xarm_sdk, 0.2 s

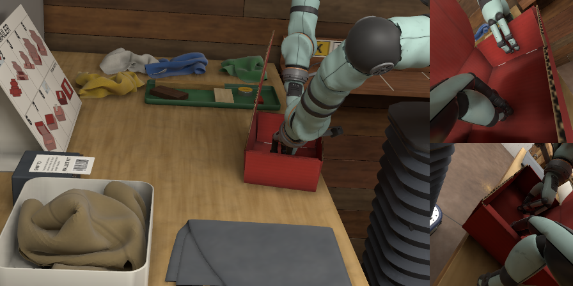R 390 -130 37, -1 -13 -99, 16 98 -13, 58, tips 12 4 104, 18 75 105, 3 75 105. L 425 35 13, -8 -15 -99, -44 89 -10, 0, tips 11 -42 102, 17 -38 104, 3 -39 102. Base. Camera 615 1386 645, -2 -92 -40, -100 -1 7
right.set_servo_cartesian([390.0, -130.2, 36.9, -172.5, 0.4, 170.6])
right.set_gripper_position(616)
right.move_thumb(12.4, 3.9, 104.2)
right.move_index(17.8, 74.7, 105.2)
right.move_middle(2.9, 75.0, 105.1)
left.set_servo_cartesian([424.9, 35.3, 13.0, -174.2, -7.7, -154.3])
left.set_gripper_position(0)
left.move_thumb(11.2, -41.7, 101.9)
left.move_index(17.5, -38.0, 104.0)
left.move_middle(3.1, -38.7, 102.1)
base.move(0.0, 0.0, 0.0)

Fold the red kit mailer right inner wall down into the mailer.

right.set_servo_cartesian([389.5, -136.3, 33.1, -171.8, 0.2, 170.4])
right.set_gripper_position(432)
right.move_thumb(12.5, 4.0, 104.2)
right.move_index(17.8, 57.7, 104.2)
right.move_middle(3.9, 58.0, 103.1)
left.set_servo_cartesian([424.8, 37.3, 4.5, -174.7, -7.9, -154.0])
left.move_thumb(16.8, -62.6, 89.0)
left.move_index(15.6, -21.9, 95.0)
left.move_middle(4.3, -31.9, 99.5)
base.move(-0.1, 0.0, 0.0)
